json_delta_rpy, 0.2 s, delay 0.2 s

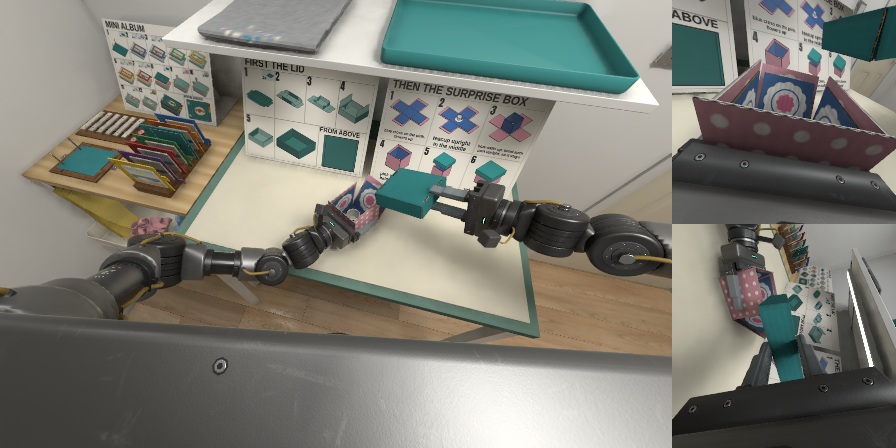R 465 -198 196, 55 76 -35, 21 27 94, 35. L 522 -34 47, 72 -67 -17, -68 -73 0, 100. Base. Head 3 59. Camera 118 4 635, 52 3 -85, 6 -100 0

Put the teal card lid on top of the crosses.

{"right": {"position": {"x": 11.7, "y": 20.3, "z": -11.0}, "rotation": {"roll": 6.2, "pitch": -2.0, "yaw": -2.6}, "grip": 0.23}, "left": {"grip": 0.89}}
